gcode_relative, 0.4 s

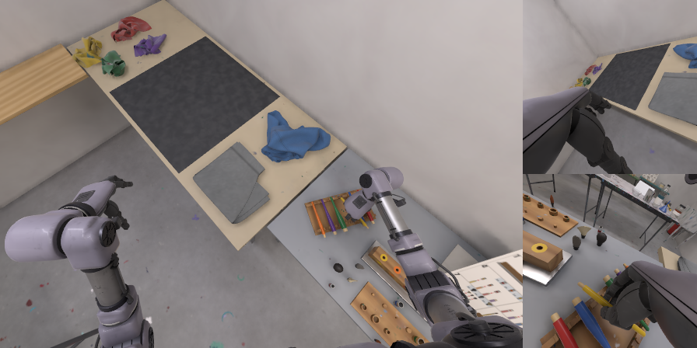R 294 -419 844, -5 -25 -97, -40 89 -21, 5, tips 16 37 124, 21 57 125, 5 56 125, -11 38 58, -28 40 51. L 440 311 1122, 0 0 -100, -100 0 0, 96, tips 15 12 123, 26 -105 124, 5 -106 125, -16 -106 122, -40 -102 103. Base. Head -14 68. Camera 216 -13 1685, 37 -9 -93, -23 -97 0

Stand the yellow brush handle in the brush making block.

T1 G91 G1 X-14.3 Y-4.6 Z5.5 A-11.2 B2.9 C11.3 S0.0
